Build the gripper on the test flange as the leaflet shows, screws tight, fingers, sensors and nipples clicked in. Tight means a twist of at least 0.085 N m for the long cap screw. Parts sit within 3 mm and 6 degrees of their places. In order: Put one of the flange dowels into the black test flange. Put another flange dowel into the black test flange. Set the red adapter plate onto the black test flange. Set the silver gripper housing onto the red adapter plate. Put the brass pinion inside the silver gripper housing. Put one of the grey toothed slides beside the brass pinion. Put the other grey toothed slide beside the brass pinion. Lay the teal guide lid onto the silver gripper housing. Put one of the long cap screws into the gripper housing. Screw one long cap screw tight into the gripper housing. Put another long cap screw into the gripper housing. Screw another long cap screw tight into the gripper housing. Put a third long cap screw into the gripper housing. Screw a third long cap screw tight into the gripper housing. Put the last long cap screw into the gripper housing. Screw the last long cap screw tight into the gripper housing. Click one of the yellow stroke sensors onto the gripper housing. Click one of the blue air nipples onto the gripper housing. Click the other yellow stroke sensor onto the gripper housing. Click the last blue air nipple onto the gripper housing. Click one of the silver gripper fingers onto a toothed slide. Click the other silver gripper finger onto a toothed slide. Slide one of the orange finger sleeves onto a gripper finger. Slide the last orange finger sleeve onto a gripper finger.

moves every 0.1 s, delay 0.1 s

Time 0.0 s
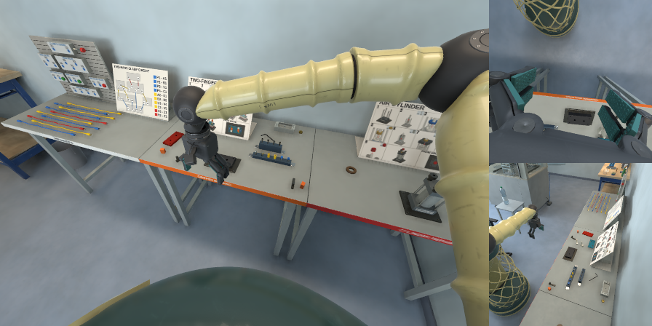C545 R467613353501600500412501547112e580528326 E527545

hold
B500500502
B500500509
B500500518
B500500527
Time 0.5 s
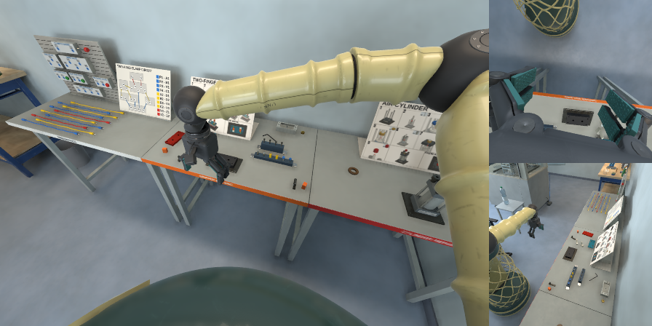C545 R467612353501600500412500547112e580528326 E527545

R498500500 B500500536
B500500544
B500500552
B500500558
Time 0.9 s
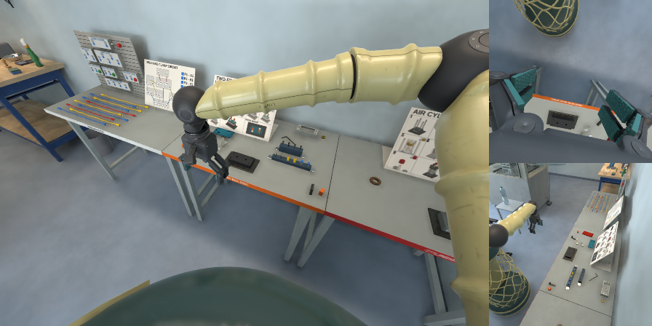C545 R467612353501600500412500547112e580528326 E527545

R499500500 B500500564
B500500569
B500500574
B500500577
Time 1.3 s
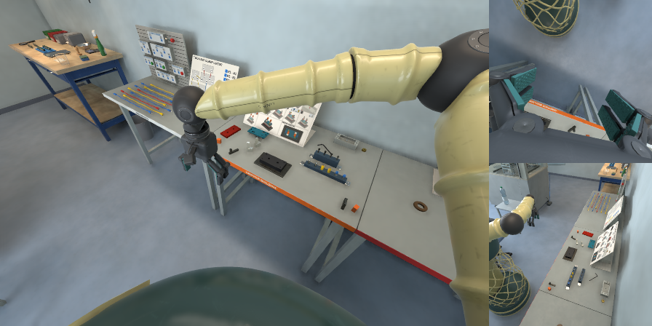C545 R467612353501600500412501547112e580528326 E527545

B500500579
B500500580
B500500580
B500500578
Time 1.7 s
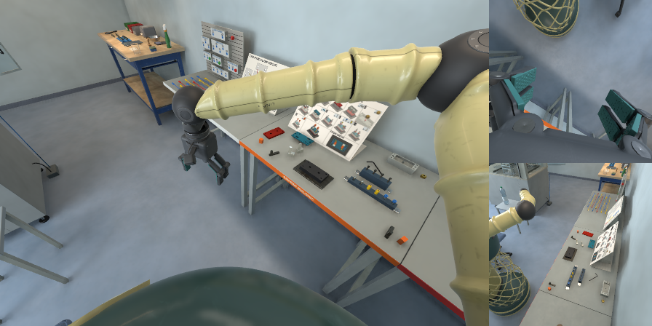C545 R467612353501600500412501547112e580528326 E527545

B500500576
B500500574
B500500570
B500500564
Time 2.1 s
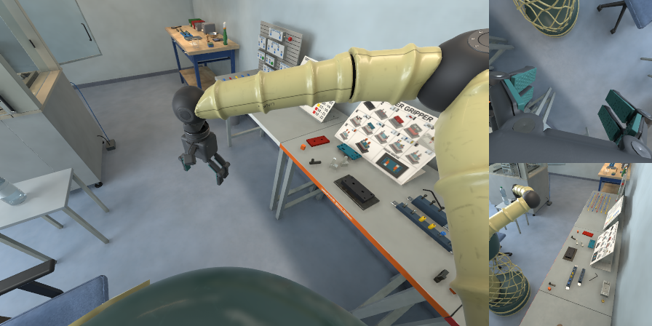C545 R467612353501600500412501547112e580528326 E527545

B500500558
B500500552
B500500545
B500500537
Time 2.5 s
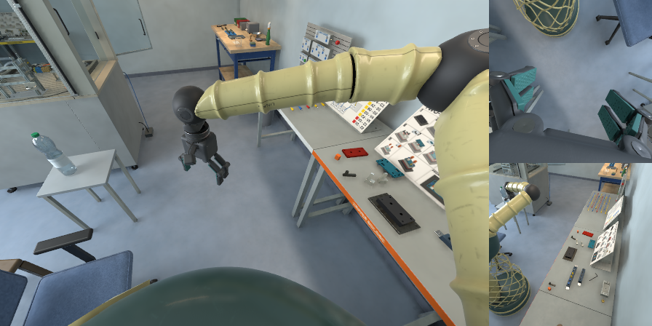C545 R467612353501600500412501547112e582528324 E527545

B500500528
R501500500 B500500519
B500500510
R502500500
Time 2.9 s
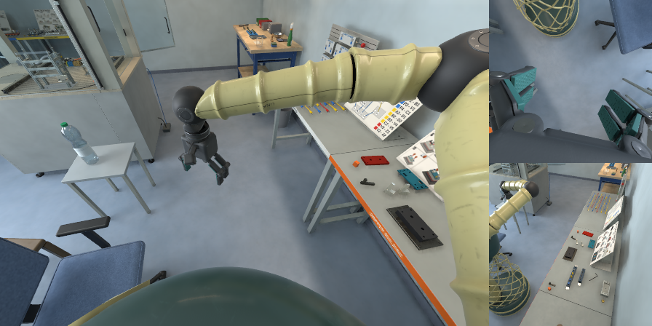C545 R467613353501600500412501547112e580528326 E527545

hold
hold
hold
hold
B502500497
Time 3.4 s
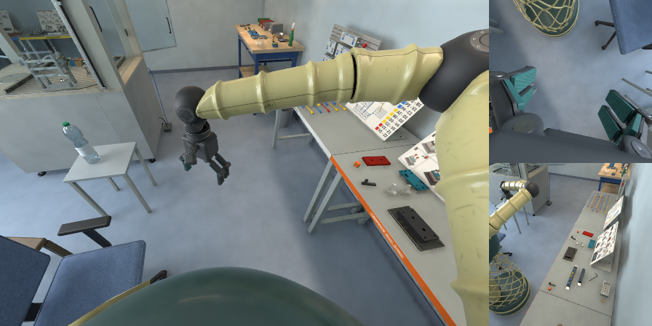C545 R467613353501600500412501547112e580528326 E527545

B509500487
B518500472
R503501502 B526499458
B533498447
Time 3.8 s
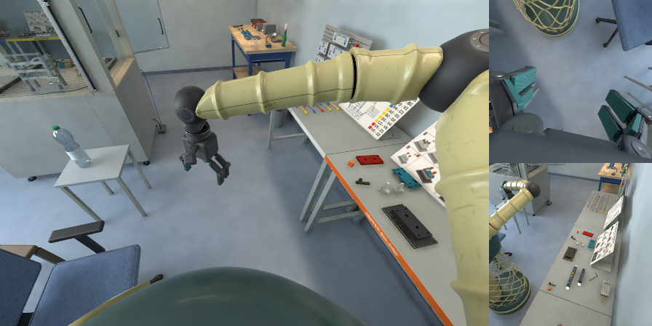C545 R467613353501600500412501547112e584528325 E527545

R502499500 B539498439
R501499500 B543497433
B545497429
B545497431
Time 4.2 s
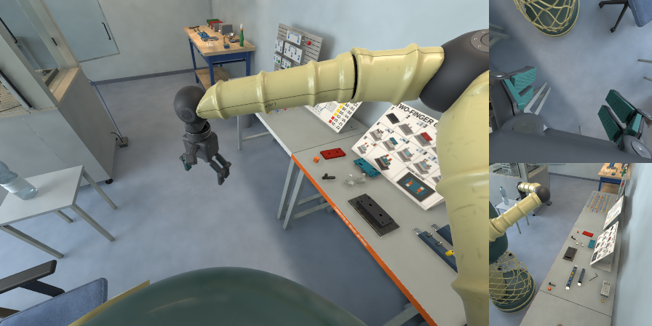C545 R468613353501600500412501547112e585528325 E527545

B543497434
B539498441
B532498452
B525499462
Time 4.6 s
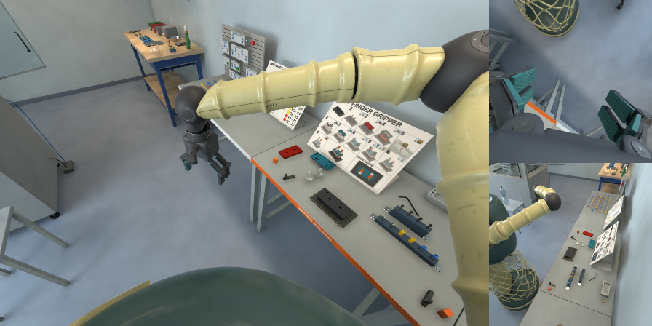C545 R468613353500600500412500547112e583528325 E527545

B516499477
R498500498 B507500490
R497500498
hold
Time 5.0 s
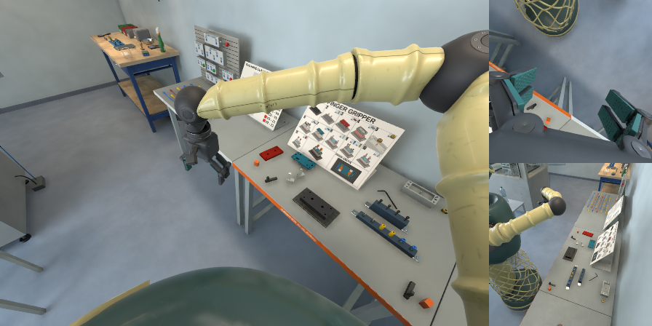C545 R467613353500600500412500547112e580528326 E527545

hold
hold
hold
hold
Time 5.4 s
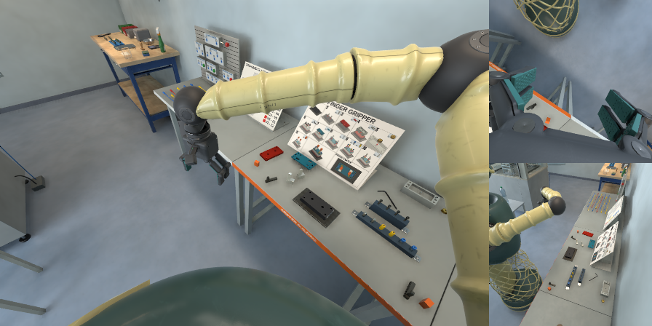C545 R467613353501600500412501547112e580528326 E527545

E498500
E481500
E452500
E420500
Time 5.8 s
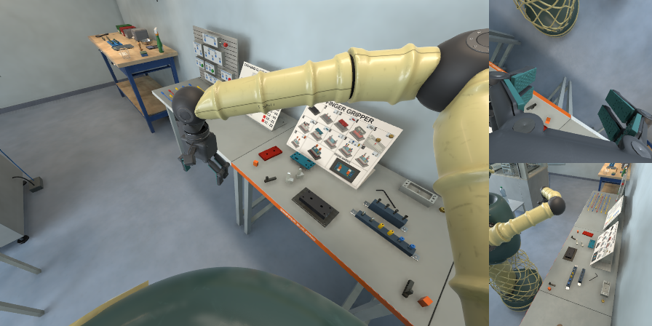C545 R462613352501600500410501544112e576528329 E525545

E400500
E398500
E416500
E448500
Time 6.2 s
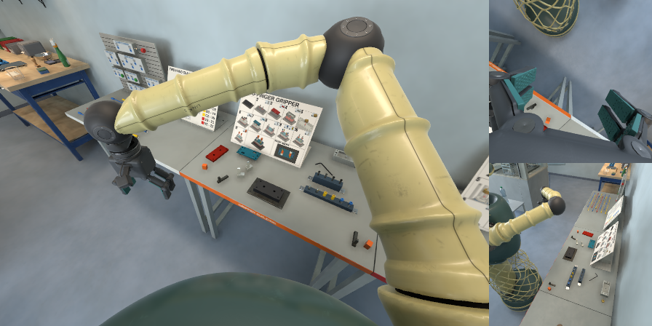C545 R422613333501600500400501509112e537528352 E504545

hold
hold
hold
hold
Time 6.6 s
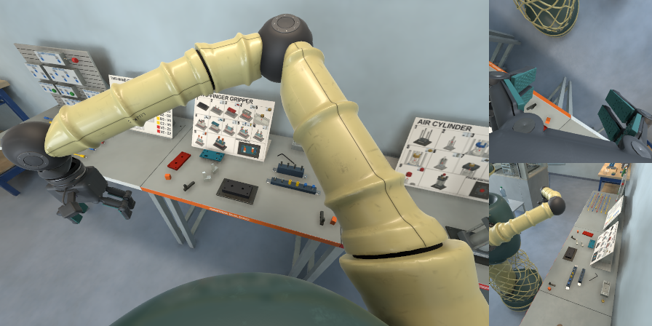C545 R405613318501600500400501491112e514528357 E494545

hold
hold
R507501505500501500500
R516502510500502500492
R529503518500504500500
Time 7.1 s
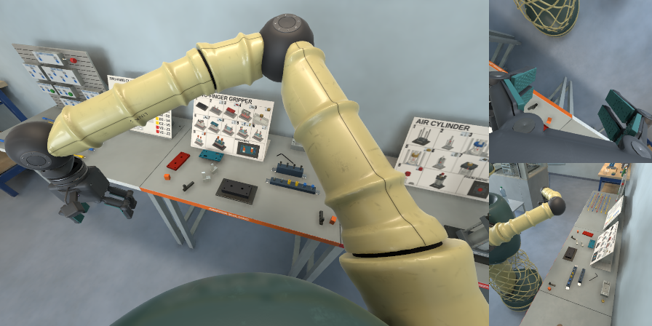C545 R408613320501600500400501493107e518528358 E494545

R539504526500505500490
R544505530500505500500
R546506530500506500493
R546508530500506500500
